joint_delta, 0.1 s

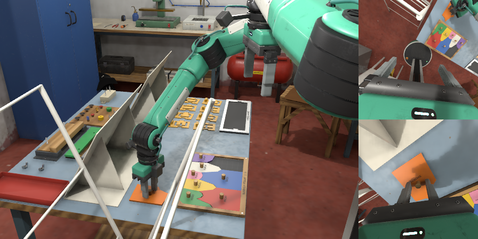R joints 62 18 -102 58 -103 59 -92, 647 -144 22, 0 0 -100, -67 -75 0, 36. L joints 92 29 -79 128 -82 98 -81, 397 65 472, 0 0 -100, 0 -100 0, 110. Torso joints 901. Base. Camera 666 756 735, -12 -89 -45, -99 13 0

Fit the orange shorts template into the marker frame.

R499498501496502500496500 B500500500
